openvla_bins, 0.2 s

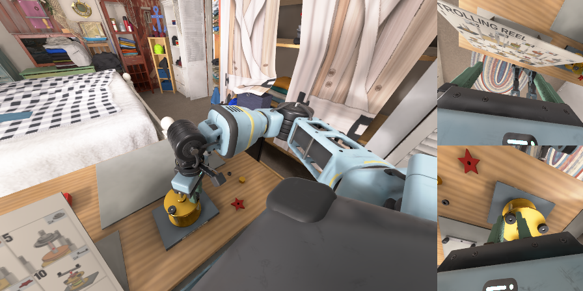R -70 149 445, -1 77 63, -36 59 -72, 25. L -426 149 80, 0 78 63, 75 -42 52, 110. Base. Head -42 39. Camera 504, 0 -78 -63

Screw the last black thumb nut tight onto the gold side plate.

128 128 128 128 127 128 39 128 128 128 128 128 128 255 128 128 128 128 128
